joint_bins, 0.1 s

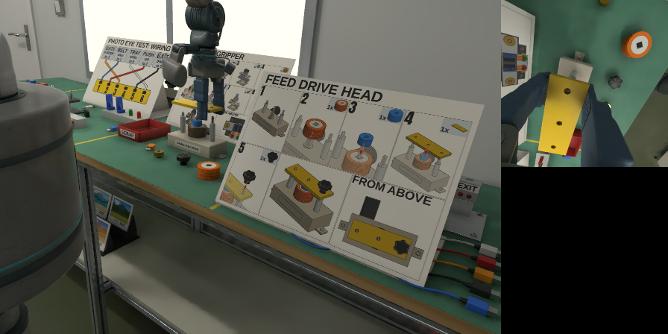R joints -2 46 103 0 32 -87, 579 23 119, -1 0 -100, -100 1 1, 52. Torso joints 306. Base. Camera -149 -643 364, 77 53 -37, 59 -81 6

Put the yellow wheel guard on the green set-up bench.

128 126 131 129 126 129 120 128 128 128 128
